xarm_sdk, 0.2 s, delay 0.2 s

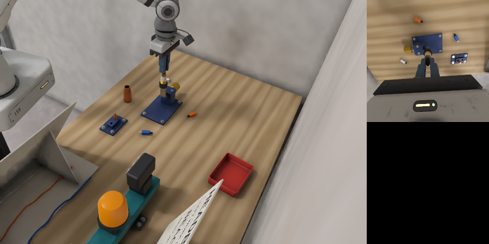R 599 214 194, 0 0 -100, -23 -97 0, 10. Base. Camera 873 -671 852, -15 70 -70, 96 28 8
arm.set_servo_cartesian([598.5, 213.6, 193.6, -179.9, 0.1, -13.6])
arm.set_gripper_position(80)
base.move(0.0, 0.0, 0.0)

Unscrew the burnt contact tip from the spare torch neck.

arm.set_servo_cartesian([598.8, 213.9, 193.2, -179.9, 0.1, -5.1])
arm.set_gripper_position(196)
base.move(-0.1, 0.0, 0.0)
